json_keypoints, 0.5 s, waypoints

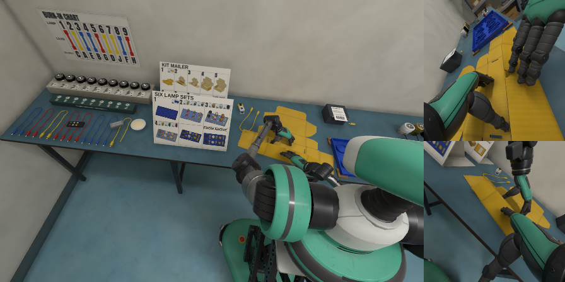R 354 2 827, -2 14 -99, 95 31 3, 96, tips 15 -37 106, 26 139 101, 6 146 109, -20 145 96, -37 121 87. L 530 23 814, 1 -3 -100, -13 99 -3, 96, tips 14 13 123, 21 -106 124, 3 -109 125, -13 -107 122, -28 -104 102. Base. Camera -171 386 1746, 58 4 -82, 13 -99 5
{"right": {"points": [355.8, -14.4, 945.4, 298.9, -15.7, 824.9, 409.0, 20.6, 828.3], "thumb": [15.5, -36.9, 106.0], "index": [25.5, 139.2, 101.4], "middle": [5.9, 146.5, 109.2], "ring": [-19.8, 145.3, 95.8], "little": [-36.9, 120.9, 87.4]}, "left": {"points": [529.9, 26.7, 934.3, 522.7, 80.9, 812.8, 538.3, -34.0, 816.0], "thumb": [14.3, 12.8, 122.7], "index": [21.1, -105.7, 124.2], "middle": [2.7, -109.1, 124.5], "ring": [-12.6, -106.9, 121.5], "little": [-28.1, -104.4, 102.2]}, "base": [0.0, 0.0, 0.000]}

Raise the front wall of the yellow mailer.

{"right": {"points": [326.6, -10.9, 953.5, 266.5, -12.9, 834.6, 376.9, 22.7, 834.8], "thumb": [15.3, -36.7, 106.4], "index": [25.9, 139.3, 101.2], "middle": [-3.4, 154.3, 99.4], "ring": [-12.9, 134.7, 107.1], "little": [-36.8, 120.9, 87.4]}, "left": {"points": [529.8, 26.5, 923.2, 521.0, 80.0, 802.8, 536.0, -29.1, 803.6], "thumb": [17.0, 8.6, 123.6], "middle": [5.3, -100.1, 126.5]}, "base": [0.3, 0.1, 0.000]}
